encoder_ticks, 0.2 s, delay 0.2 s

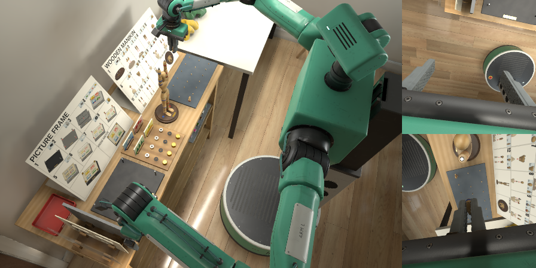R joints 95 27 -81 84 -87 102 151, 646 -113 349, -1 0 -100, 100 -5 -1, 7. L joints 12 103 -4 106 105 -94 15, 436 564 365, 0 0 -100, 0 -100 0, 110. Torso joints 651. Base. Camera 245 717 1252, 15 -48 -86, -93 -36 4
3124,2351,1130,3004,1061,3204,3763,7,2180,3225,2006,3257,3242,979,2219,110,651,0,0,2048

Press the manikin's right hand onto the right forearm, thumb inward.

3194,2226,1092,2898,1112,3197,3792,0,2179,3225,2007,3258,3242,979,2220,110,652,0,0,2048
